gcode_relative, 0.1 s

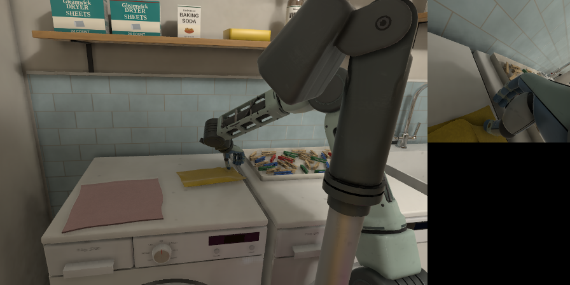R 884 129 869, 11 -13 -98, 64 -75 18, 30, tips 12 18 104, 17 61 105, 4 61 105, -10 61 102, -23 63 92. Camera -96 398 1294, 93 -18 -31, -18 -98 3

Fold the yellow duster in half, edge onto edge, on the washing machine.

G91 G1 X0.2 Y-0.2 Z7.6 A0.0 B0.0 C0.0 S30.7
